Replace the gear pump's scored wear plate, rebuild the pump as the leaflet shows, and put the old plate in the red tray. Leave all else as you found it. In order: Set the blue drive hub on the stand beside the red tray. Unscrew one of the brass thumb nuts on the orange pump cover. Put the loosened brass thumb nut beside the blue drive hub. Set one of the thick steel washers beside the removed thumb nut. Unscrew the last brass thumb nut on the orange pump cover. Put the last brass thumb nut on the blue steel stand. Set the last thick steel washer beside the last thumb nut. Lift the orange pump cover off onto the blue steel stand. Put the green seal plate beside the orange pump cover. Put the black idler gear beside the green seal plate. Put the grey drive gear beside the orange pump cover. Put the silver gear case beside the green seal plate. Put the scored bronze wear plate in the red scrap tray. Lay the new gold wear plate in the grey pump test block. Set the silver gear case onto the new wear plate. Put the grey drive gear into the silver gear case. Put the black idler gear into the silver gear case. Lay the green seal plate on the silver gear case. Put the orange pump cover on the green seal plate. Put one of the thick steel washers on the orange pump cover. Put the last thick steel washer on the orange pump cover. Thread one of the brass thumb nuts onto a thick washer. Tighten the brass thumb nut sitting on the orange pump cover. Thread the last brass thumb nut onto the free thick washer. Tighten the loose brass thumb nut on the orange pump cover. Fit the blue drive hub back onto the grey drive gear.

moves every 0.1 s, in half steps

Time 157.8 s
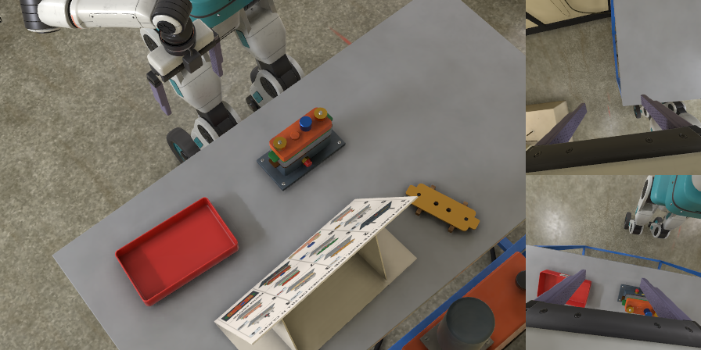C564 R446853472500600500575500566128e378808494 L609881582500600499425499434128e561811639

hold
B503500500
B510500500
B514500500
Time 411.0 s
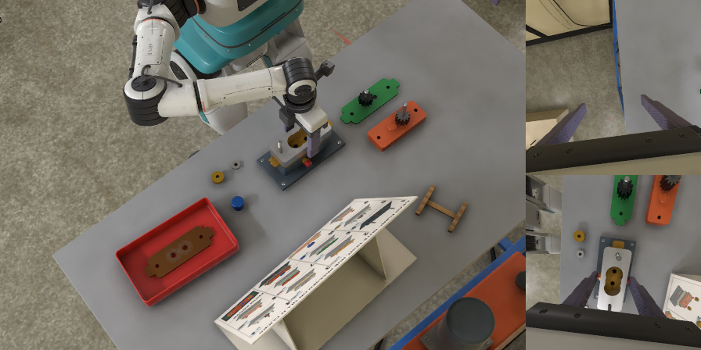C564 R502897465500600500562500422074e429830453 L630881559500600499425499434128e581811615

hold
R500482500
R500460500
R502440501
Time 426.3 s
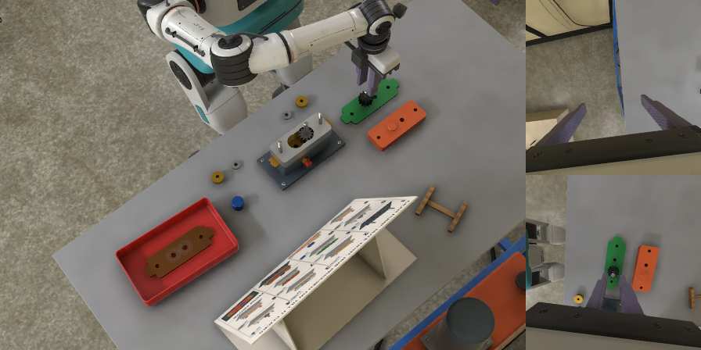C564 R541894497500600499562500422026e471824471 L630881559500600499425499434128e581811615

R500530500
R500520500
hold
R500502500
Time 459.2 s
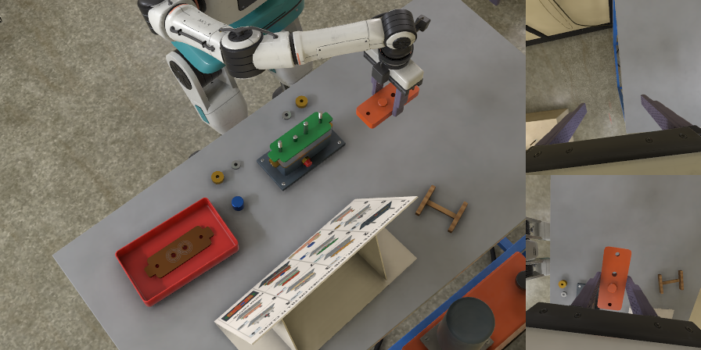C564 R548878478500600499562499422056e476823475 L630881559499600499425499434128e581811615

R425458484
R420462483
R418470479
R417478476
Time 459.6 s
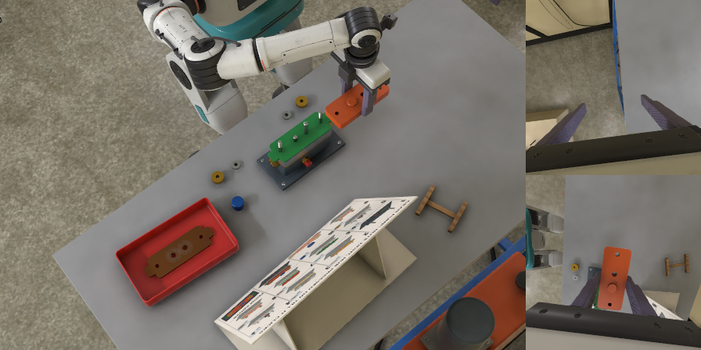C564 R531871474501600499562499422056e460819466 L630881559499600499425499434128e581811615

R418486475
R418492475e422498472
R419498473
R422500472
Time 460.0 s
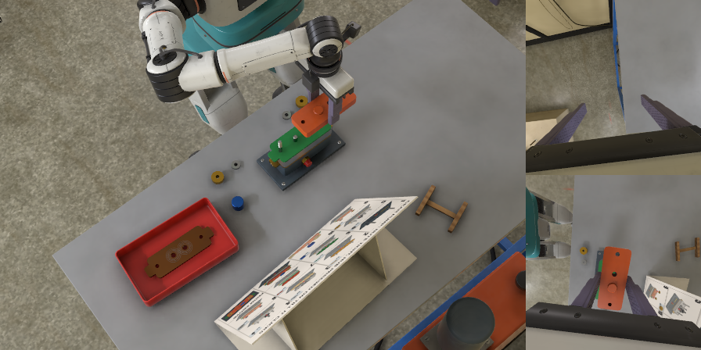C564 R513870468501600499562499422056e442819459 L630881559499600499425499434128e581811615

R431506478
R443514484
R464524488
R483530496
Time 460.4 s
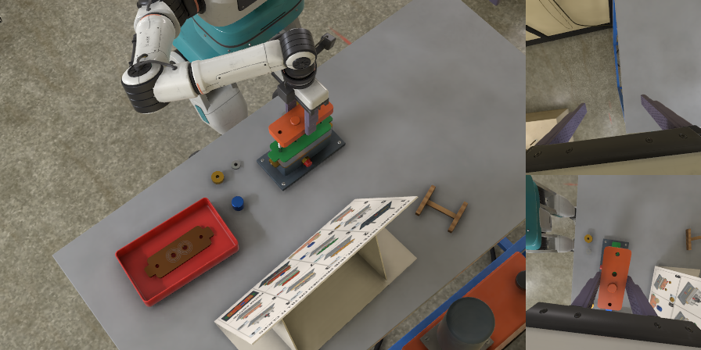C564 R502874464500600499562499422056e430822456 L630881559499600499425499434128e581811615

R494526501e492506497
R502518501
R502508501
hold
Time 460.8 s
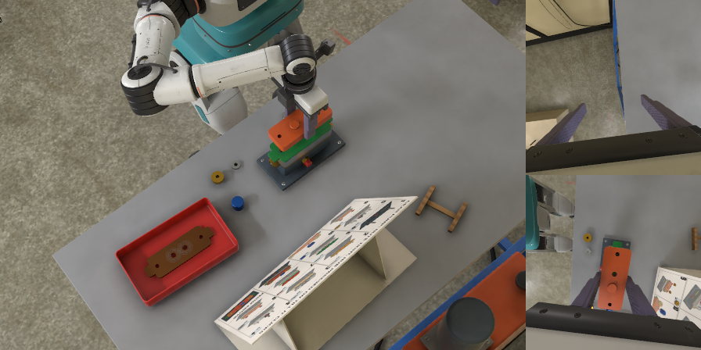C564 R502878465500600500562500422056e429824455 L630881559500600499425499434128e581811615

hold
hold
hold
hold
hold
hold
hold
hold
R501498503
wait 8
R500500500
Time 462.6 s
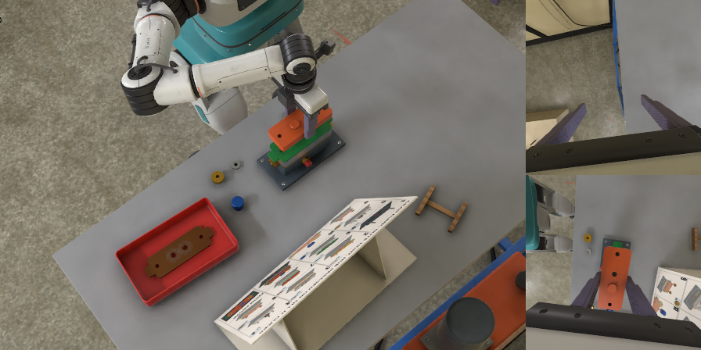C564 R502878465500600500562500422056e429824455 L630881559500600499425499434128e581811615

R500502500
R499504502
R501504503
R500504500
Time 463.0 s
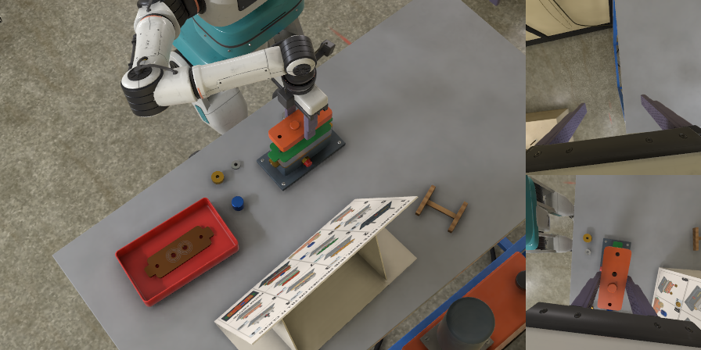C564 R502880465500600499562500422056e429824455 L630881559500600499425499434128e581811615

R500504500
R500504500
R500504500
R500504500
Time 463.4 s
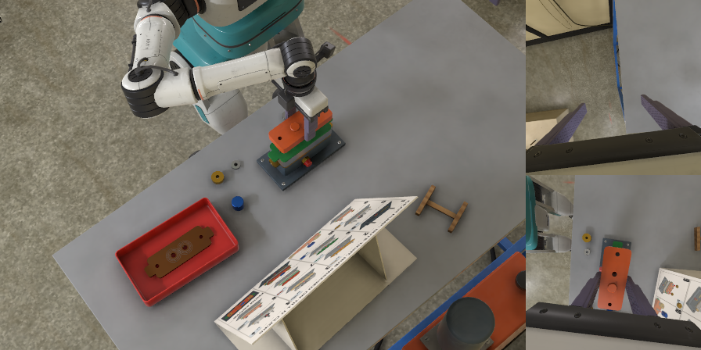C564 R502881465500600500562500422056e429825455 L630881559500600499425499434128e581811615

R500502500
hold
hold
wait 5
R499504502
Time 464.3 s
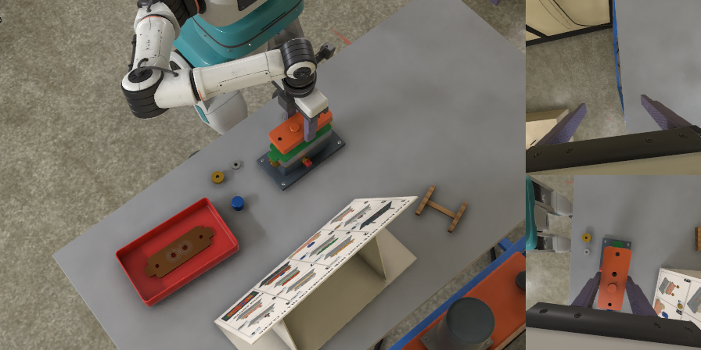C564 R502882465500600500562500422056e429825454 L630881559500600499425499434128e581811615

R501508503
R500510500
R500510500
R499510502
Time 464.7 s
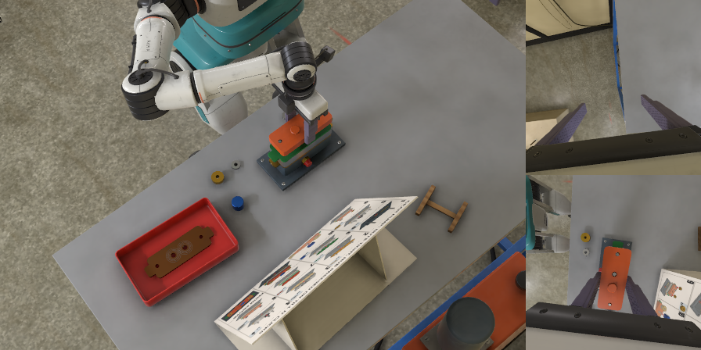C564 R502885465500600499562500422056e429826454 L630881559500600499425499434128e581811615

R499508502
R499506502
R500508500
R500510500
R500514500
R500518500
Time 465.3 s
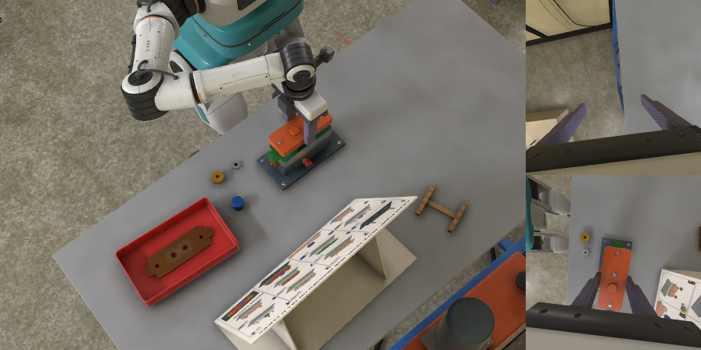C564 R502885465500600499562499422056e429827454 L630881559500600499425499434128e581811615

R500520500
R499524502
R499528502
R499522502
R501504503
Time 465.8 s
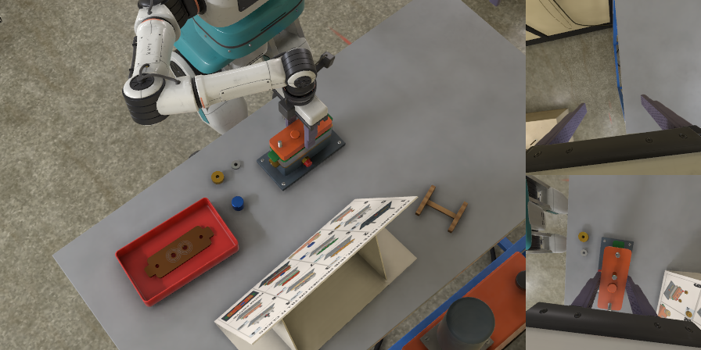C564 R502890465500600500562500422056e428828453 L630882558499600499425499434128e581811615

R501502503
R499504502
R499502502
hold
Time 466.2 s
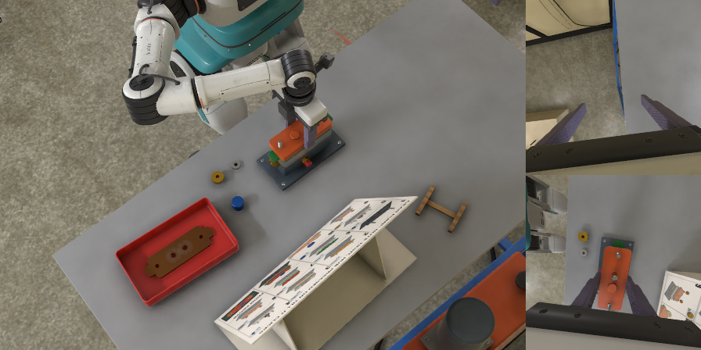C564 R502891465500600499562500422056e428829453 L630881559500600499425499434128e581811615

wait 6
R501502503500500500518
hold
hold
hold
hold
hold
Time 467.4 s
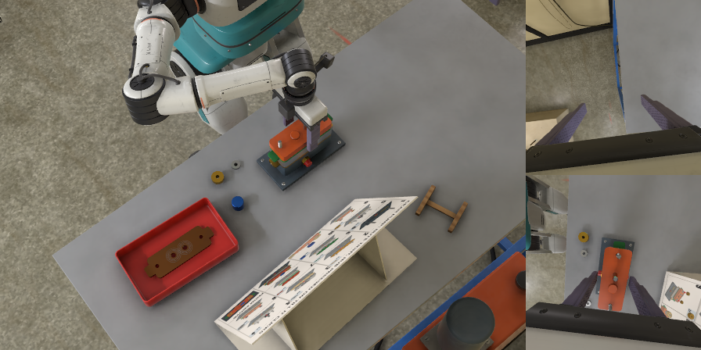C564 R502891465500600500562500422074e429829453 L630881559500600499425499434128e581811615

R499500497
hold
hold
hold
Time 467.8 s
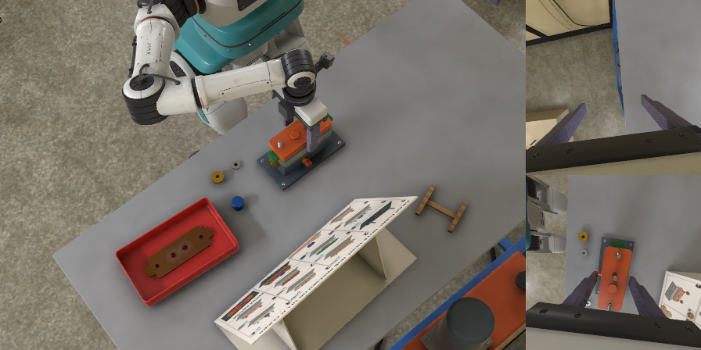C564 R502891465500600499562500422074e428829453 L630881559500600499425499434128e581811615

R500482500
R500462500
R499442502e501472510
R499434504500500500462
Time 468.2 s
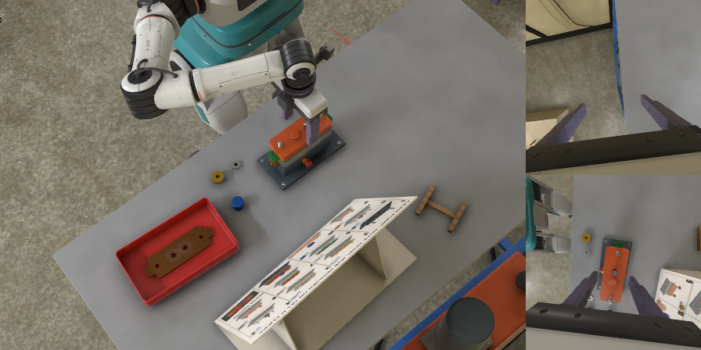C564 R502881465500600499562499422074e429826454 L630881559500600499425499434128e581811615

R493440524
R485456548
R479478565
R474502572e490486508
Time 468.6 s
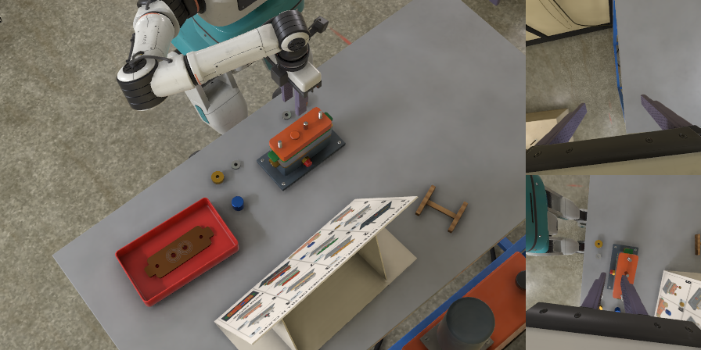C564 R498874477500600499562499422036e428821456 L630881559500600499425499434128e581811615

R474520572
R477534567
R486552551
R491568532
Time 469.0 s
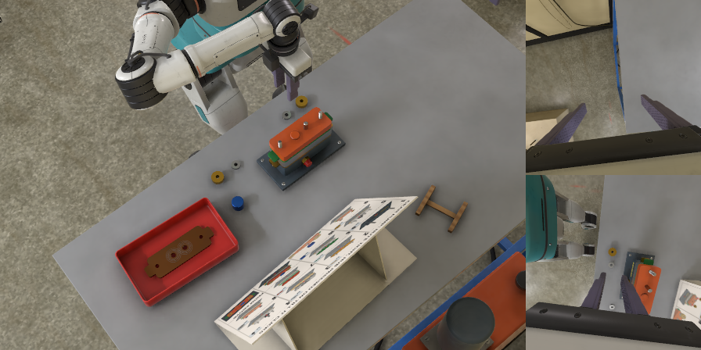C564 R494883489500600499562499422036e427820457 L630881559500600499425499434128e581811615

R494576516e503524488
R498578503
R498572499
R498564499
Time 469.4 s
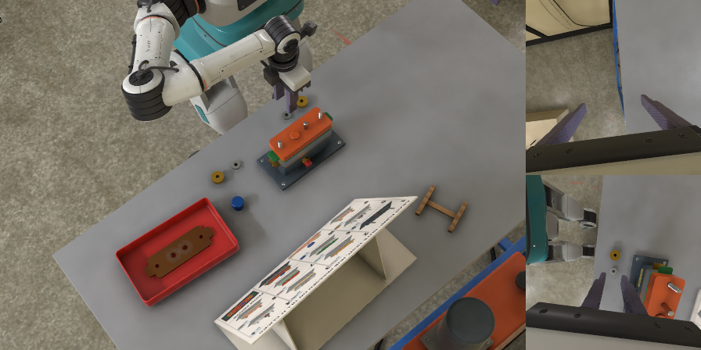C564 R493899490500600499562500422036e429826454 L630881559500600499425499434128e581811615

R501554498
R501544498
R500532500e504508498
R499524502
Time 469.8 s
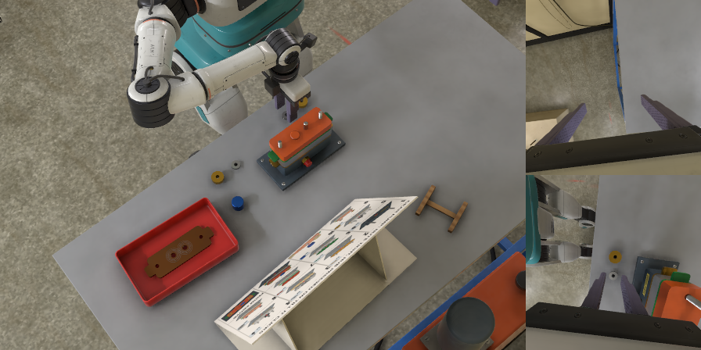C564 R494908490500600500562500422036e430831452 L630881559500600499425499434128e581811615

R502512501
hold
hold
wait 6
R500504500
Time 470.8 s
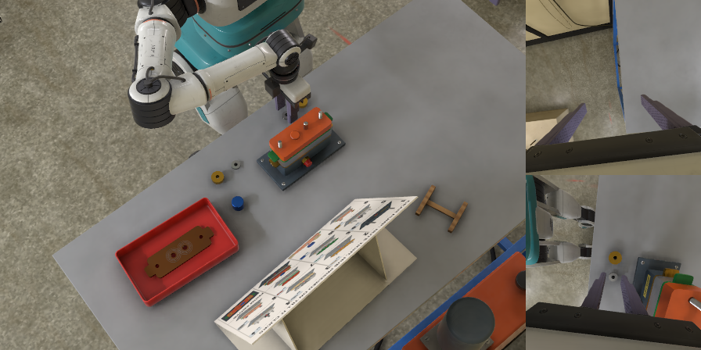C564 R494909490500600500562500422036e430831452 L630881559500600499425499434128e581811615

R500510500
R497510501
R497510501
R500510500
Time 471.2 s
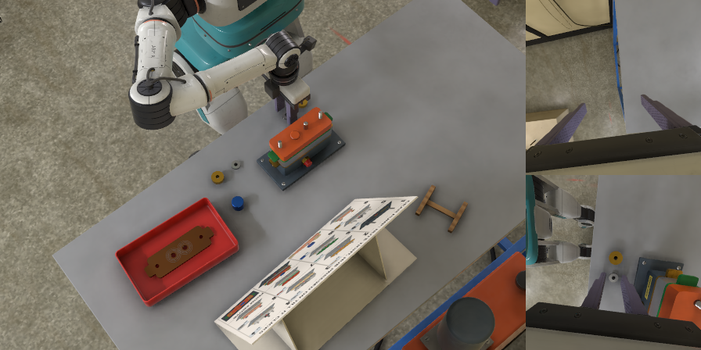C564 R493911490500600499562500422036e430832452 L630881559500600499425499434128e581811615

R502508501
R500504500
R500502500
hold
R500500500500500500464
hold
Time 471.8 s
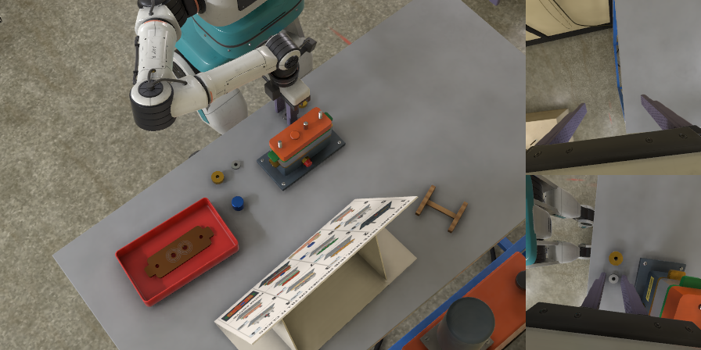C564 R493913490500600500562500422036e431833452 L630881559500600499425499434128e581811615

hold
hold
hold
hold
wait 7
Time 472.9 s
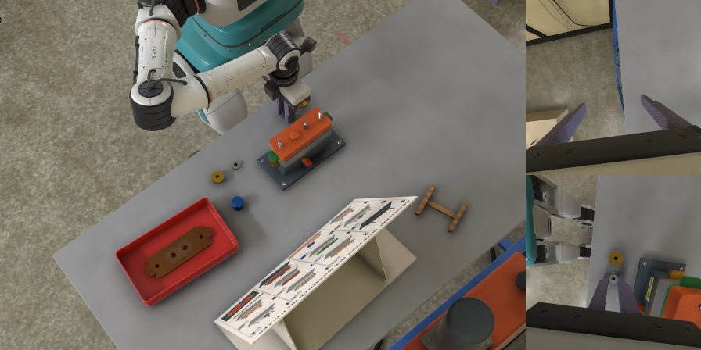C564 R493913490500600500562500422021e431833452 L630881559500600499425499434128e581811615

R500482500
R500460500
R498440499
R497426501
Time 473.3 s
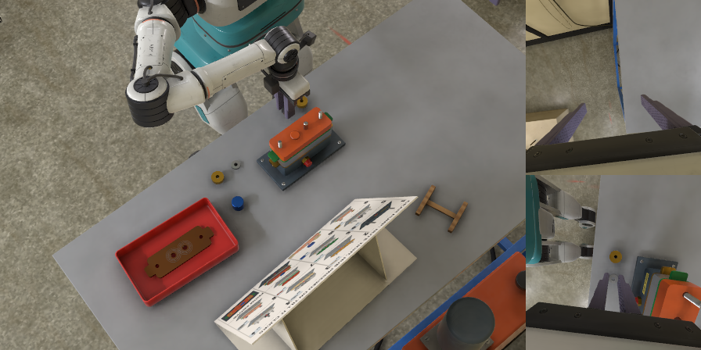C564 R493905490500600499562499422021e429830453 L630881559500600499425499434128e581811615

R498418499e488462514
R499414497
R502414497
R507418493
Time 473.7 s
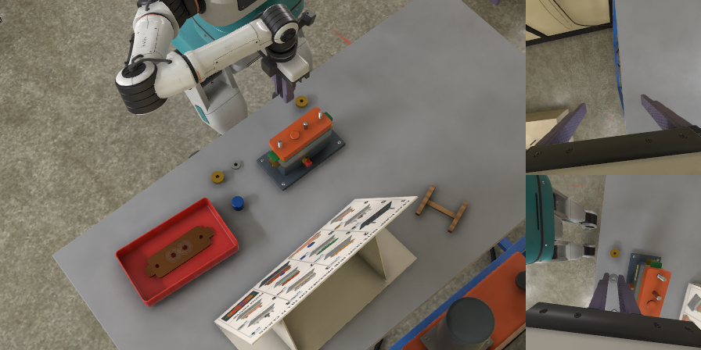C564 R493886490500600500562499422021e427822456 L630881559500600499425499434128e581811615

R524430482
R542446470
R555466457e537486510
R561482452
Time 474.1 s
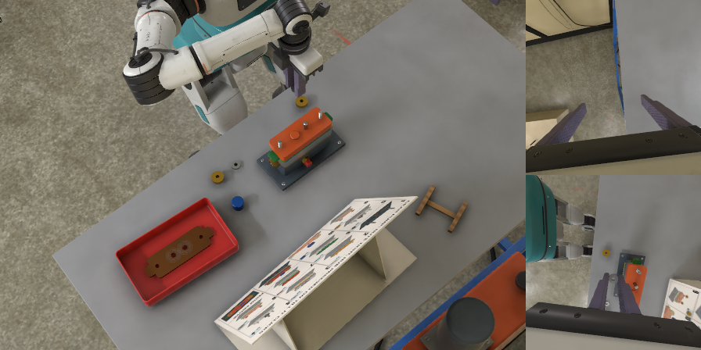C564 R502873483499600500562501422021e432818458 L630881559500600499425499434128e581811615

R558496452
R549508458
R533524469
R519534482
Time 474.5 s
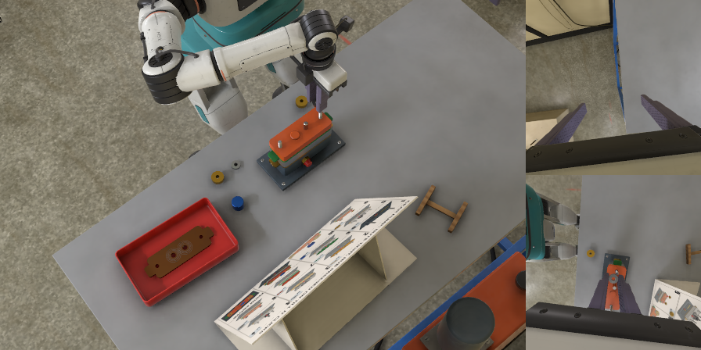C564 R512874475499600500562500422021e440819458 L630881559500600499425499434128e581811615

R509530494
R503522499
R500512500
hold
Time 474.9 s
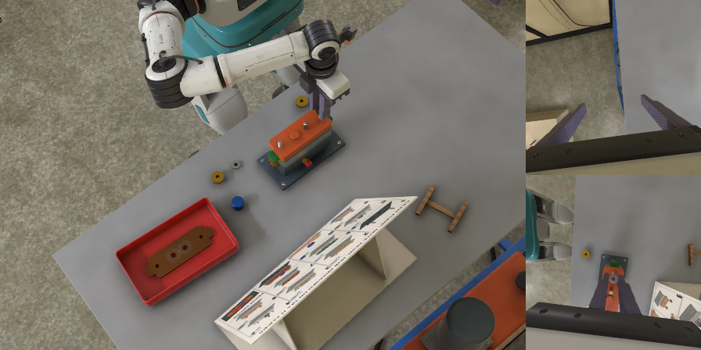C564 R513879474500600499562500422021e441822457 L630881559500600499425499434128e581811615

hold
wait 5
R502500501
R503500502
hold
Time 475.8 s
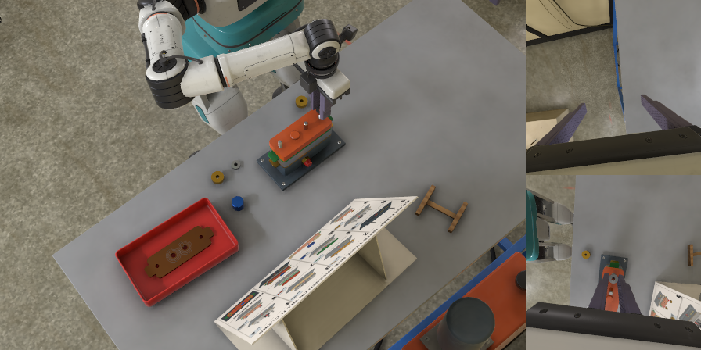C564 R514879474500600499562500422021e441822458 L630881559500600499425499434128e581811615

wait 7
R500502500
R500504500
R500506500
hold
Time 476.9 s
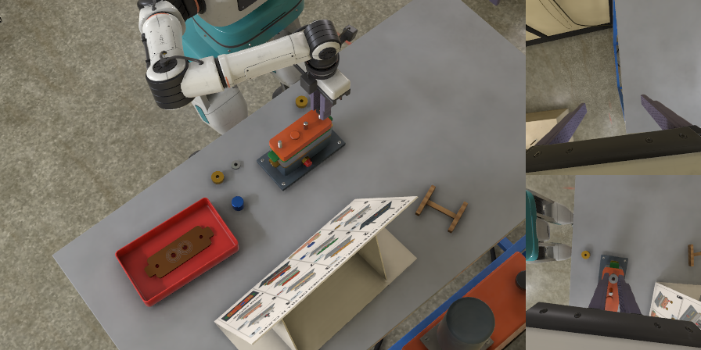C564 R514880474500600500562500422021e441822457 L630881559500600499425499434128e581811615

R500504500
R500504500
R500506500
hold
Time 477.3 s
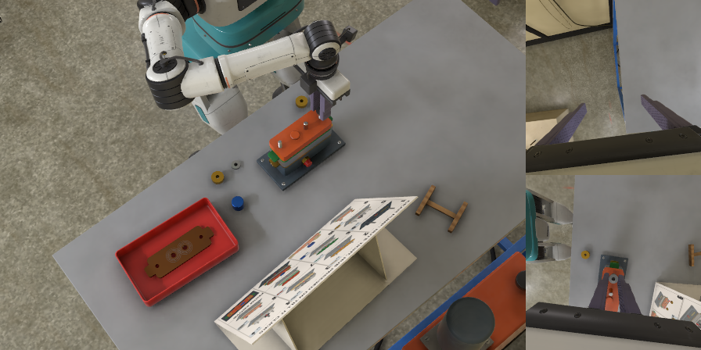C564 R513881474500600499562500422021e441822457 L630881559500600499425499434128e581811615

R500506500
R500504500
hold
hold
hold
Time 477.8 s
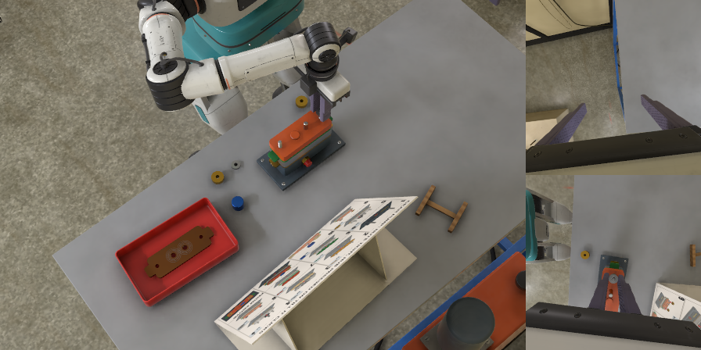C564 R513882474500600500562500422021e441823457 L630881559500600499425499434128e581811615

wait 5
R500504500
R500510500
R500512500
R500510500
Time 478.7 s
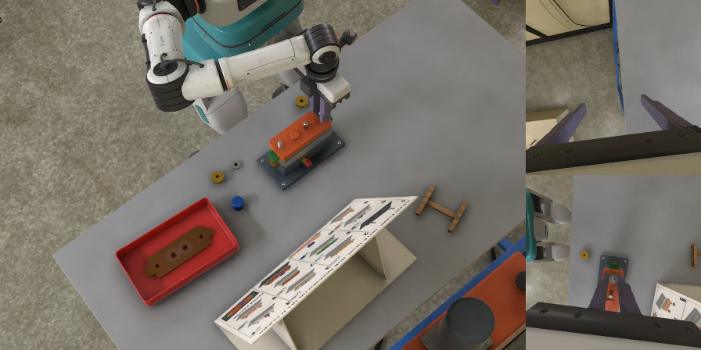C564 R513883474500600499562500422021e441823457 L630881559500600499425499434128e581811615

R500510500e497498501
R500512500
R500510500
R500510500
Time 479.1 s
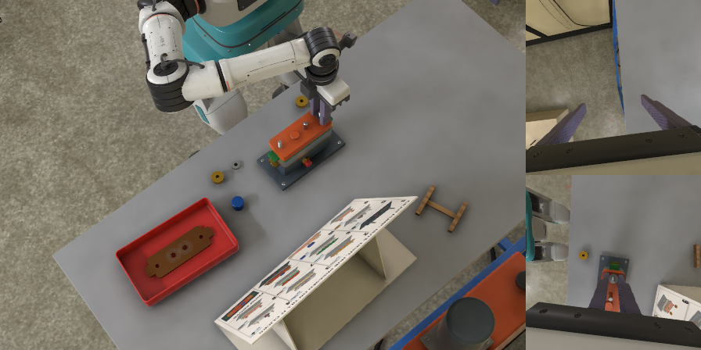C564 R513886474500600499562500422021e441824457 L630881559500600499425499434128e581811615

hold
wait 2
R500500500500500500515
hold
hold
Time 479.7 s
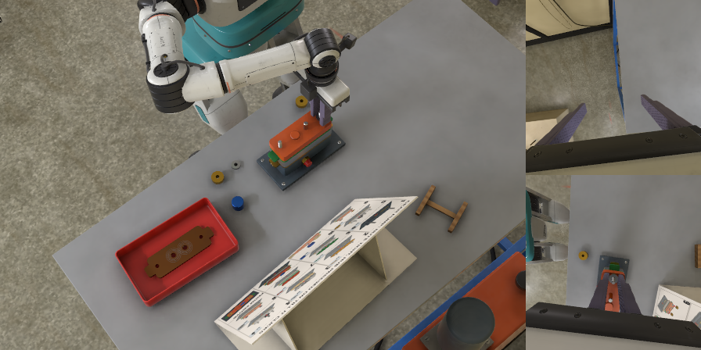C564 R513887474500600500562500422021e441824456 L630881559500600499425499434128e581811615

hold
hold
hold
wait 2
R499480502
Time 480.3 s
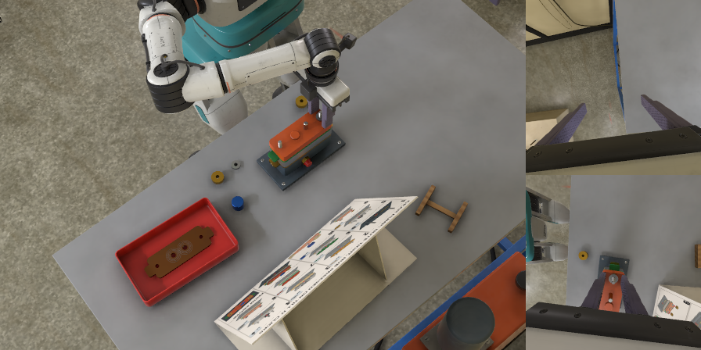C564 R513886474500600500562500422036e441824456 L630881559500600499425499434128e581811615

R497458501
R491442499
R480440494
R452462482
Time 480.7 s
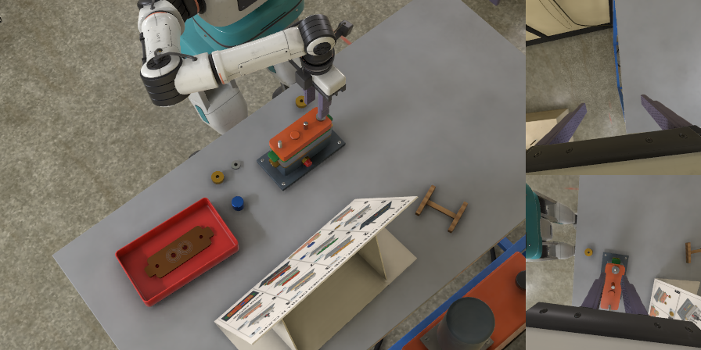C564 R510874473500600499562499422036e439820458 L630881559499600499425499434128e581811615

R425490472
R412506470e412514487
R412510470
R413510471
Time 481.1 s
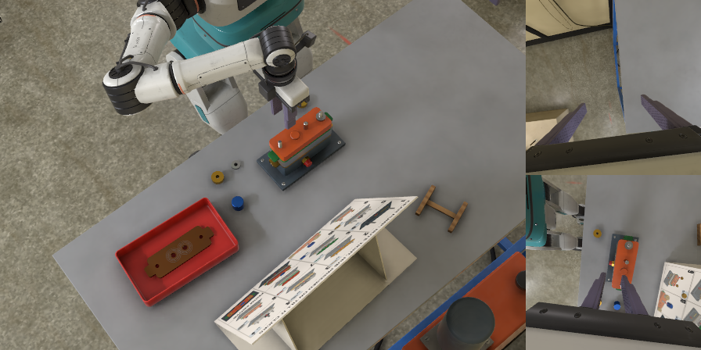C564 R491875466501600500562499422036e421823455 L630881559499600499425499434128e581811615

R414512470
R413516469
R414522470
R424538474
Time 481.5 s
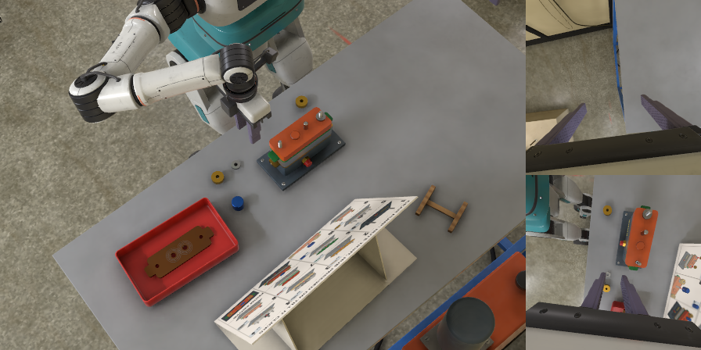C564 R472880460501600499562499422036e402832456 L630881559499600499425499434128e581811615

R439556479e437538516
R460572488
R481576497
R493574500
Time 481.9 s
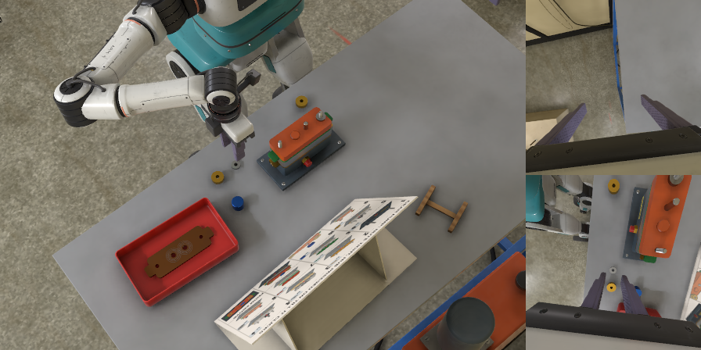C564 R464895458500600500562500422036e391840459 L630881559499600499425499434128e581811615

R497566501
R500556500
R501546498
R501534498
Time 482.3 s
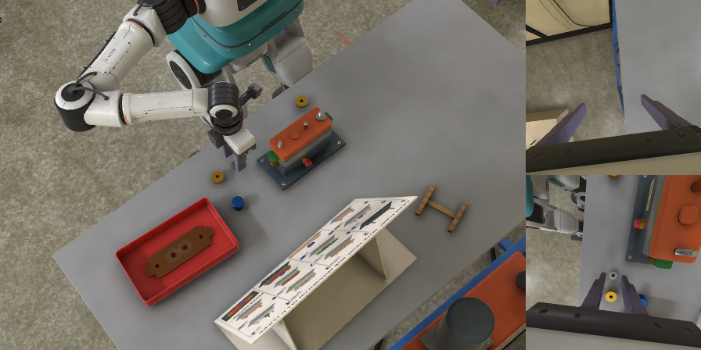C564 R464907457500600500562500422036e390844459 L630881559500600499425499434128e581811615

R500524500
R499512502
R499504502
hold
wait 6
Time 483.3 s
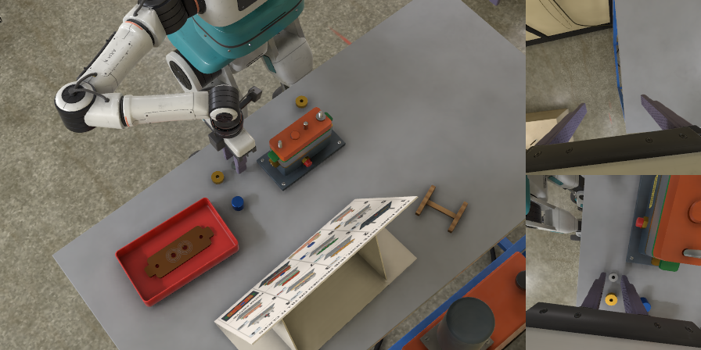C564 R464910458500600500562500422036e389845459 L630881559500600499425499434128e581811615

R500504500
R500508500
R501510498
R499508497
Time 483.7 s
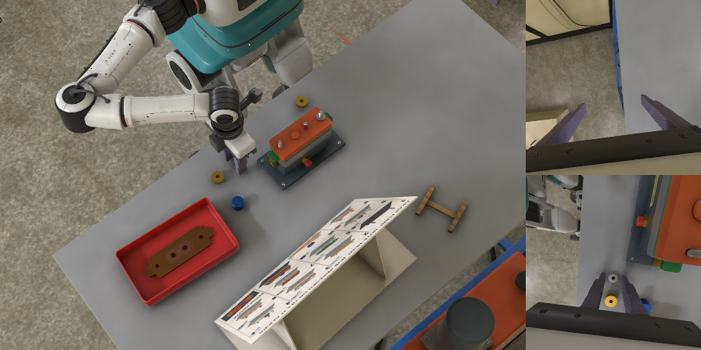C564 R464911457500600500562500422036e389846459 L630881559500600499425499434128e581811615

R498508499
R500508500
hold
hold
R500500500500500500464
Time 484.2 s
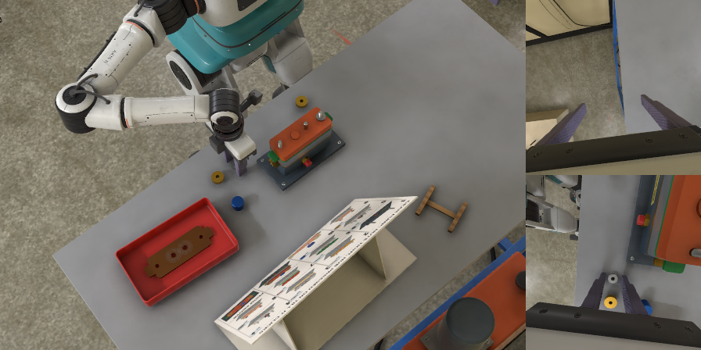C564 R464913457500600500562500422036e389846459 L630881559500600499425499434128e581811615

hold
hold
hold
hold
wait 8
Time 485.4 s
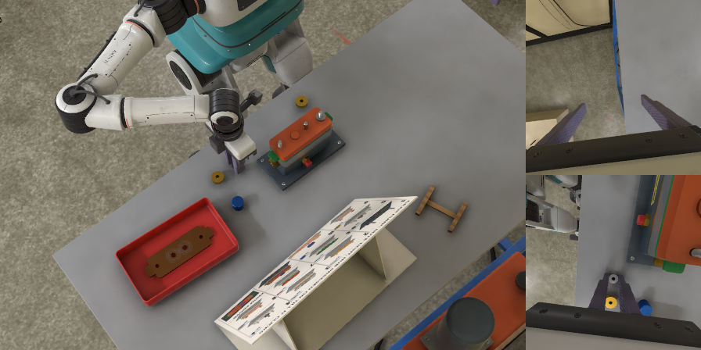C564 R464913457500600500562500422021e389846459 L630881559500600499425499434128e581811615

R499482502
R499460502e499484502
R500440500
R501426498
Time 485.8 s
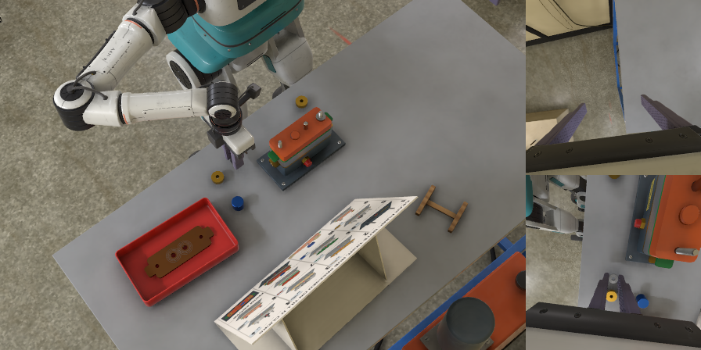C564 R464904457500600499562499422021e389843459 L630881559500600499425499434128e581810615

R498418499
R498412499
R503412499e517464499
R512414501
